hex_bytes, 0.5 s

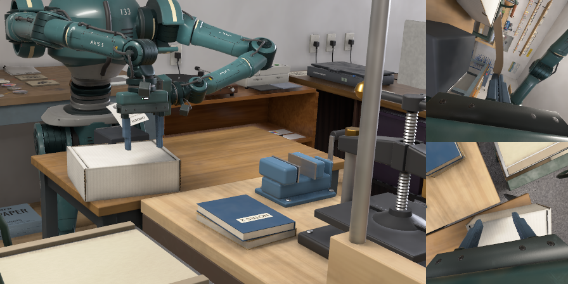R -145 428 1494, 6 99 -12, -92 1 -40, 65. L -219 400 1819, -88 8 -47, 0 -99 -17, 0. Base. Camera 561, 1 27 96, 100 -4 0

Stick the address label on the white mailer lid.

7B27ED7997FB7AA80380D93B8327E580B7D882FFFF800800800
